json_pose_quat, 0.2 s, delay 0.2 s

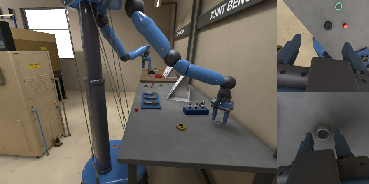R 333 -685 35, 0 0 -100, -3 -100 0, 46. L 601 213 232, 0 0 -100, 0 -100 0, 94. Base. Camera -457 -879 424, 62 72 -31, 76 -65 0
{"right": {"position": [0.333, -0.685, 0.035], "rotation": [0.001, 1.000, -0.015, 0.001], "gripper": 0.046}, "left": {"position": [0.601, 0.213, 0.232], "rotation": [0.000, -1.000, 0.000, 0.000], "gripper": 0.094}, "base": [0.000, 0.000, 0.000]}

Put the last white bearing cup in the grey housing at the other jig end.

{"right": {"position": [0.333, -0.686, 0.027], "gripper": 0.006}, "left": {"position": [0.601, 0.214, 0.232]}}
